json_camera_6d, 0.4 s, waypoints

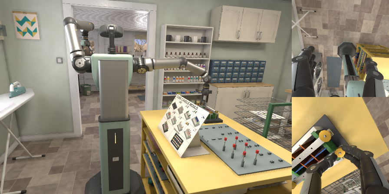R 566 58 1690, -3 96 27, 36 -24 90, 15, tips 0 -17 145, 23 13 145, 0 16 146, -23 78 145. L -592 -415 1723, -3 96 26, 97 -4 24, 126, tips 0 76 145, 23 -74 147, 0 -74 147, -23 -74 147. Base. Camera 1432, 3 -96 -26
{"right": {"position": [0.566, 0.058, 1.690], "rotation": [-0.932, -0.125, 0.340, 0.361, -0.237, 0.902], "gripper": 0.015, "thumb": [0.000, -0.017, 0.145], "index": [0.023, 0.013, 0.145], "middle": [0.000, 0.016, 0.146], "ring": [-0.023, 0.078, 0.145]}, "left": {"position": [-0.592, -0.415, 1.723], "rotation": [-0.237, -0.263, 0.935, 0.971, -0.035, 0.236], "gripper": 0.126, "thumb": [0.000, 0.076, 0.145], "index": [0.023, -0.074, 0.147], "middle": [0.000, -0.074, 0.147], "ring": [-0.023, -0.074, 0.147]}, "base": [0.000, 0.000, 0.000]}

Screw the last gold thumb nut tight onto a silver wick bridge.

{"right": {"position": [0.564, 0.059, 1.688], "rotation": [-0.745, -0.194, 0.638, 0.667, -0.178, 0.724], "gripper": 0.000, "thumb": [0.000, -0.007, 0.141], "index": [0.023, 0.007, 0.143], "middle": [0.000, 0.007, 0.143], "ring": [-0.023, 0.077, 0.145]}, "left": {"position": [-0.592, -0.414, 1.723], "rotation": [-0.237, -0.263, 0.935, 0.971, -0.035, 0.236], "gripper": 0.126, "thumb": [0.000, 0.076, 0.145], "index": [0.023, -0.074, 0.147], "middle": [0.000, -0.074, 0.147], "ring": [-0.023, -0.074, 0.147]}, "base": [0.000, 0.000, 0.000]}
